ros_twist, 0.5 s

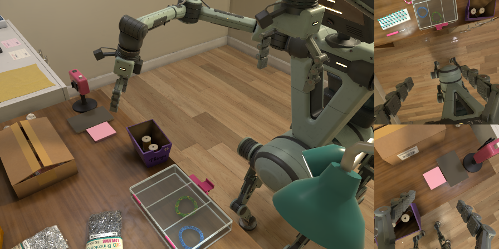R 685 -346 131, 23 -19 -95, -65 -76 -1, 104. L 473 91 332, 0 0 -100, 0 -100 0, 116. Camera 1009 451 680, -47 -63 -62, -80 60 0

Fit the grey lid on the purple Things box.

right_twist: {linear: {x: 0.005, y: -0.092, z: -0.001}, angular: {x: -0.01, y: -0.01, z: 0.69}}
right_gripper: {position: 0.104}
left_twist: {linear: {x: 0.000, y: 0.000, z: 0.000}, angular: {x: 0.00, y: 0.00, z: 0.00}}
left_gripper: {position: 0.116}
